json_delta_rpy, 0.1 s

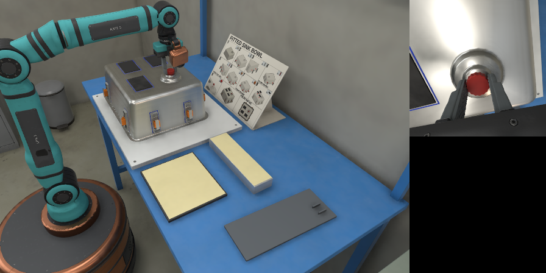R 588 -171 212, 1 0 -100, 96 -29 1, 33. Base. Camera -126 -1105 794, 55 56 -63, 71 -70 0

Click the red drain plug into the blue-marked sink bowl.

{"arm": {"position": {"x": 0.1, "y": 0.0, "z": -2.5}, "rotation": {"roll": -0.1, "pitch": 0.5, "yaw": 0.0}, "grip": 0.00}}
